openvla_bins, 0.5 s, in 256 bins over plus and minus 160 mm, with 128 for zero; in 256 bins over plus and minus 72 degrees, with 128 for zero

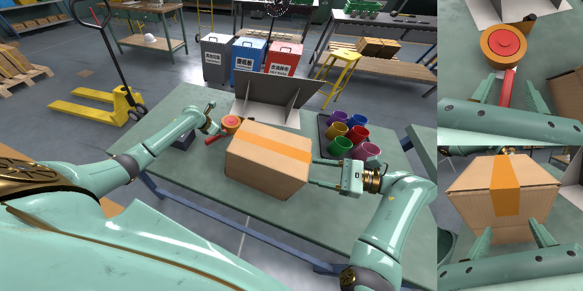R 340 91 516, -78 -11 61, 43 -80 41, 70. L 7 -80 734, 53 14 84, 61 63 -49, 56. Base. Head 26 52. Camera 1358, 0 -62 -79

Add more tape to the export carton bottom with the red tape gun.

128 128 128 128 128 128 162 139 143 162 128 128 128 130 128 128 128 128 128
